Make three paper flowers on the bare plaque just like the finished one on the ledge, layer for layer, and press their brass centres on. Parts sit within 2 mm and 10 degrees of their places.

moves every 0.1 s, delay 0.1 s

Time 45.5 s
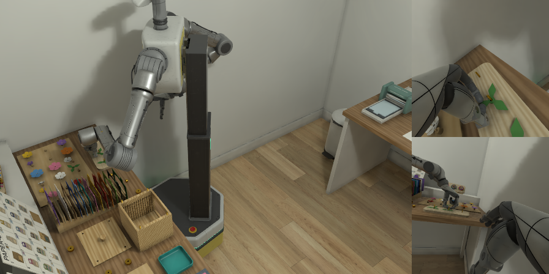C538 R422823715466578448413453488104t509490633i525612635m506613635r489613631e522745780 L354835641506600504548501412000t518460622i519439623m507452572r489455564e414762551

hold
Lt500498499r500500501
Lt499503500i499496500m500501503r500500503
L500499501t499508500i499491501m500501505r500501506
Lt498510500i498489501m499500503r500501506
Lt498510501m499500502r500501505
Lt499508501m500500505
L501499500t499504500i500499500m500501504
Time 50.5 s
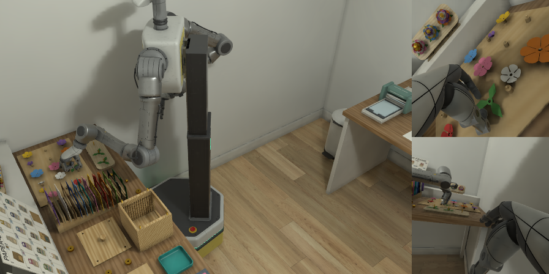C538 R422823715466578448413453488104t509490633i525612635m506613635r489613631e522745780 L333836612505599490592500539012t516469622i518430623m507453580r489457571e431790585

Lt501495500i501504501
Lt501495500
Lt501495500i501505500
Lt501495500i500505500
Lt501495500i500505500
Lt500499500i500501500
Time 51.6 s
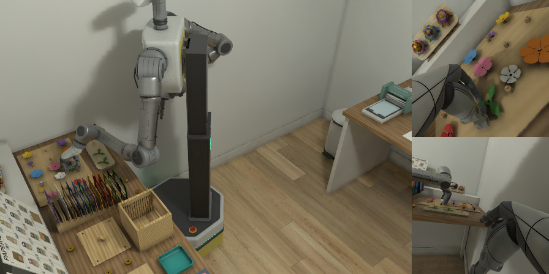C538 R422823715466578448413453488104t509490633i525612635m506613635r489613631e522745780 L333836612505599490592500539001t518461622i519436623m507453576r489457569e431790585

L500496499t500496499m500500497r500500497
L500493500
L501491500m500500498r500499498e497498496
L501493500
hold
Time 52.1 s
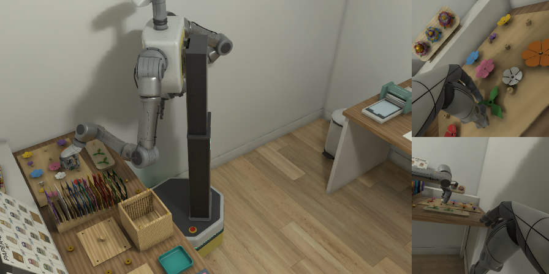C538 R422823715466578448413453488104t509490633i525612635m506613635r489613631e522745780 L333834612505599489592500539000t518460622i519437623m507452573r489456565e431789584

Lm500500501
Lr500500501
L500499500
L500495500500502500500
L501489501500505500500
L503484504502511500500
L504481509503516500500
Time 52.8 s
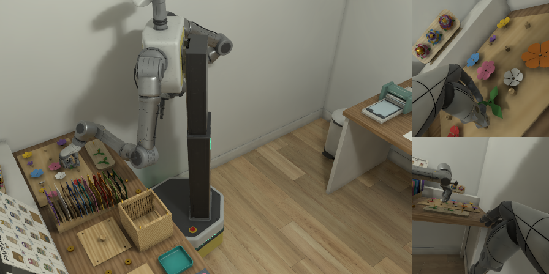C538 R422823715466578448413453488104t509490633i525612635m506613635r489613631e522745780 L333831612505599489593500536000t518460622i519437624m507452573r489456565e430788582

L506481517504519500500
L507484525504520500500
L508489530504521501500
L509493533504521501500e497493487
L511495535504521500500
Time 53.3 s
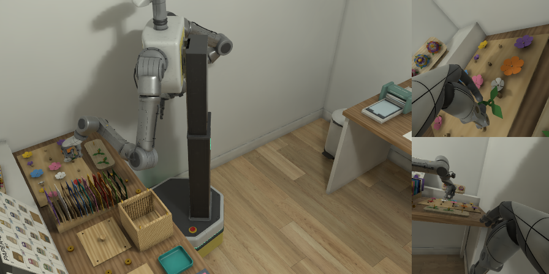C538 R422823715466578448413453488104t509490633i525612635m506613635r489613631e522745780 L336823622501600494600499504000t518460622i519437623m507452573r489456565e431785575

L511497536504521500500t500497499i500504499m500500499r500499499
L510498537504520500500
L510499537504520500500t500496499
L509499535505521500500m500500499r500500499
L510500533505521500500
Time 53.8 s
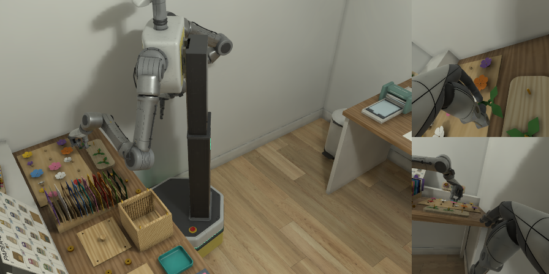C538 R422823715466578448413453488104t509490633i525612635m506613635r489613631e522745780 L340822640499600499595500468000t518460622i519437624m507453572r489455564e427783572

L508501530504520500500
L506502529504520500500
L504504523504520499500
L504506517504518499500
L503509510503511500500
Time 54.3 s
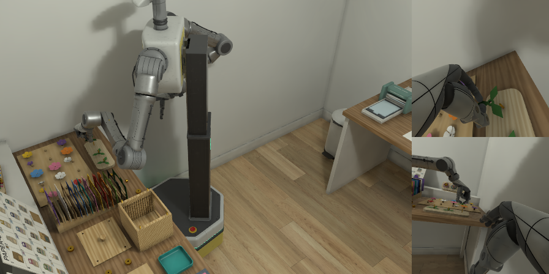C538 R422823715466578448413453488104t509490633i525612635m506613635r489613631e522745780 L344823655500600505578503437000t518460622i519437624m507453572r489455564e418779569

L502510504502505500500
L501507501
Lm500500501r500500501
hold
hold
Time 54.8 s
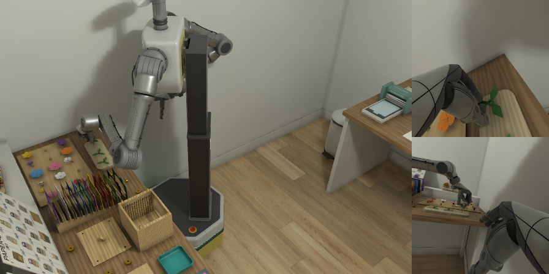C538 R422823715466578448413453488104t509490633i525612635m506613635r489613631e522745780 L344826658501600508570505429000t518460622i519437624m507453572r489455564e416778568

L501503498501501501500m500500501
L501505497501502502500
L501507498
L500508500
L500511501
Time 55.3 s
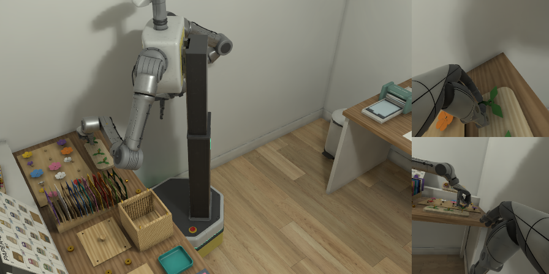C538 R422823715466578448413453488104t509490633i525612635m506613635r489613631e522745780 L344829657500600509569507428000t518460622i519437624m507453573r489455565e417778567

L500512501
L500511501
L499509500
hold
L500501500
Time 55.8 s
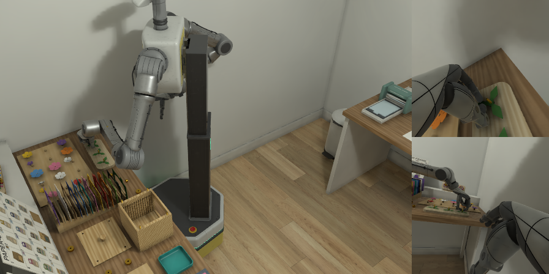C538 R422823715466578448413453488104t509490633i525612635m506613635r489613631e522745780 L344834658500600509569507428000t518460622i519438624m507453573r489455565e418779569

hold
hold
Lt500499499i500501499m500500501r500501501
Lt498507500i499493500m500500502r500501503
Lt497517500i498484500m500502504r500501505
Lt497520500i498481500m500502505r500501506
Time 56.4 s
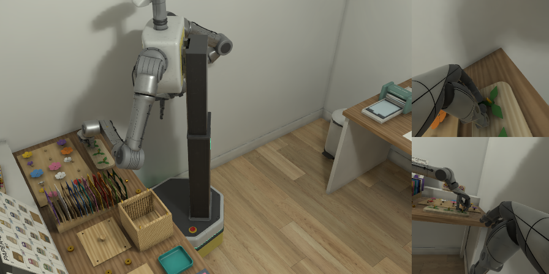C538 R422823715466578448413453488104t509490633i525612635m506613635r489613631e522745780 L344834658500600509569507428000t518461622i519437623m507453574r489456566e418779569

Lm499500505
L501499500
hold
hold
hold
L501499499
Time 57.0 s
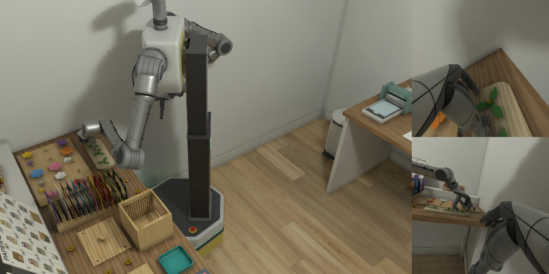C538 R422823715466578448413453488104t509490633i525612635m506613635r489613631e522745780 L344834658500600509569507428029t515481622i517418623m506453580r489457572e418779569

L501497499
L501492499
L498486497500501500500
L493480493499502500500
L484480483498503500500
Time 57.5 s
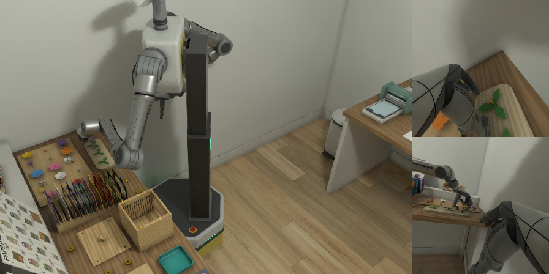C538 R422823715466578448413453488104t509490633i525612635m506613635r489613631e522745780 L344831657500600509568507427029t515481622i517418623m506453580r489457572e417778568

L474483471498503500500
L466488461498504500500
L463492457498504500500
L464495456498504501500
L465497455497503501500
